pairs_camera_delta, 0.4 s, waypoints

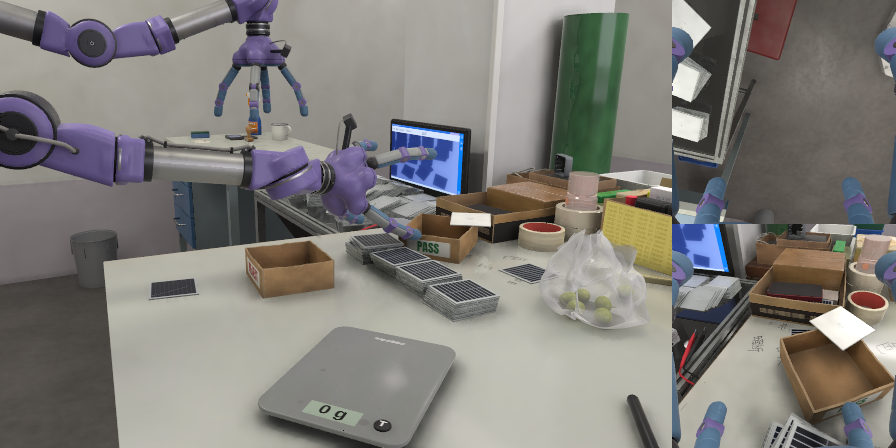R 111 -72 1143, 73 5 68, 35 83 -43, 195, tips 0 -110 179, 110 0 178, 0 110 178, -110 0 179. L -192 -292 1460, 0 96 26, -2 26 -96, 195, tips 0 110 179, 110 0 179, 0 -110 179, -110 0 179. Camera 361, 0 -96 -26

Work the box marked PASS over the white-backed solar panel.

R: position x=+4 y=+0 z=+6 rotation rx=-0.6 ry=+0.0 rz=+0.2 thumb thumb_x=+0 thumb_y=-1 thumb_z=+0 index index_x=+0 index_y=+0 index_z=+0 middle middle_x=-1 middle_y=+1 middle_z=+0 ring ring_x=+0 ring_y=+0 ring_z=+0 | L: position x=+0 y=+0 z=+1
